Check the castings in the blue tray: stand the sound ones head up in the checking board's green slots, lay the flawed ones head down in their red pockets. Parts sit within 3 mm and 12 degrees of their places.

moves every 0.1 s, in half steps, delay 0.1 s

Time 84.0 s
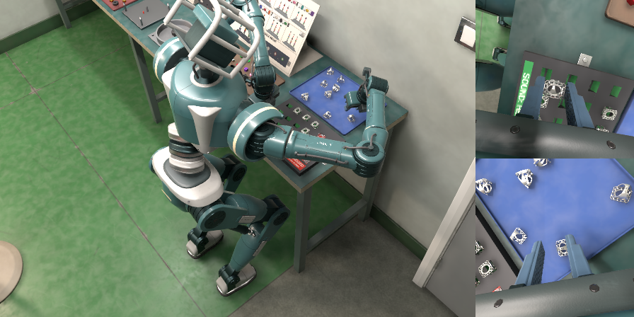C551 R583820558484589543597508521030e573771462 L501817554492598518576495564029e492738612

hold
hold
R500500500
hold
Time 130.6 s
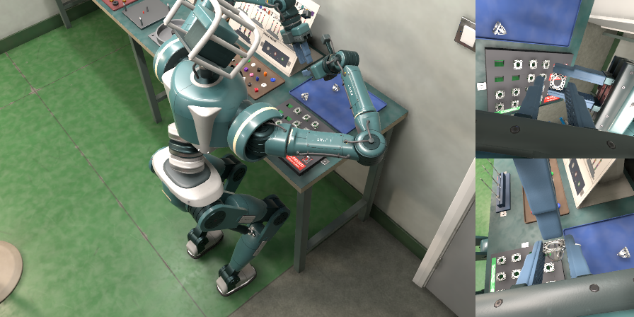C551 R543785573455566560580500560028e575767468 L542777577535581454550442436031e463747643

R500500500 L500500500
hold
L500502496
L503504490500502500500
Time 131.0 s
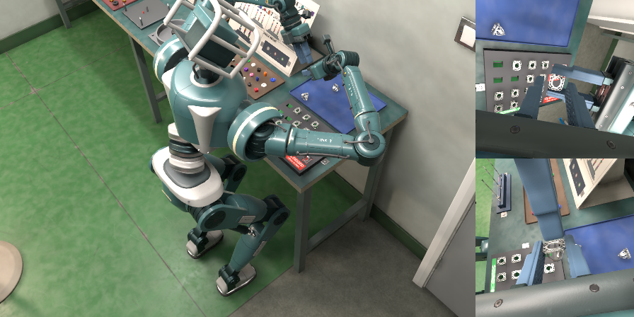C551 R543785573455566559580500560028e575767468 L542777577536581453549441436031e463747644

L508514484
L511522483
L511524483
L510522485
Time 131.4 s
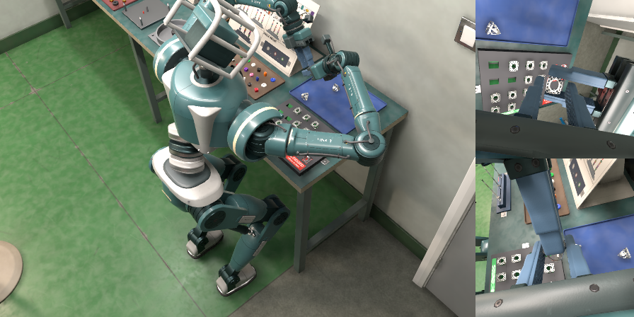C551 R543785573455566559580500560028e575767468 L544781573535581453549442435031e465748643

L507516490
L504508497498500499488
hold
L500500500
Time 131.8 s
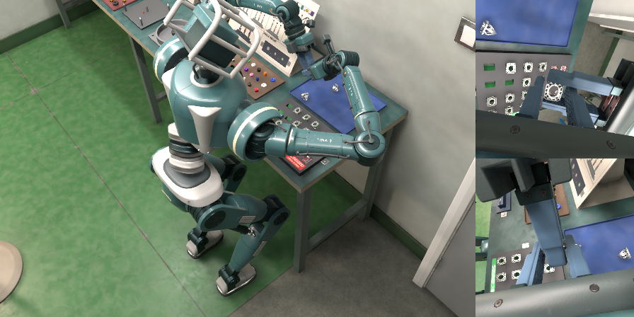C551 R543785573455566559580500560028e575767468 L545784572535581453549441435025e467749642

hold
R500500500500500500514
R500500500500500500508 L500500500501500498495
hold
hold
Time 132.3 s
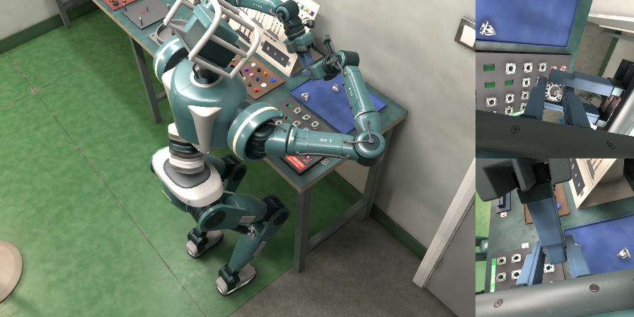C551 R543784573455566560580500560028e575767468 L545784572536581453548441436023e467750642

hold
hold
R500502500
R503510495
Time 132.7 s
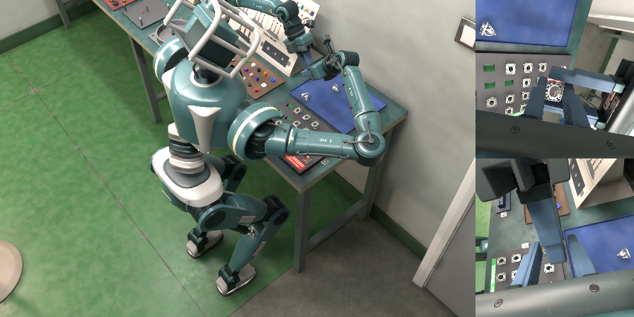C551 R543785573455566560580500560036e575767468 L545784572536581453548441435023e467750642

R507520490
R519532494488516501500
R532544503472536502500
R547552523462556501500e506470532 L496492504
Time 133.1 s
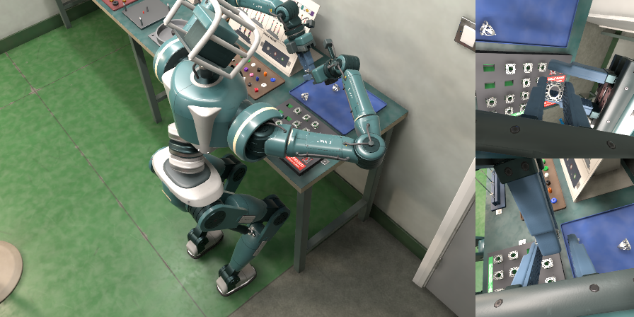C551 R546790571459570559584504554036e575768466 L545784572536581453548441435023e467749642

R560558541457570501500e510464556 L489488508503500504500
R568560556460580500500e509462580 L470514494517500515500
R568562561463582497500 L449556477536500527500
R568562561471584495500 L439588461543498530500e547454450
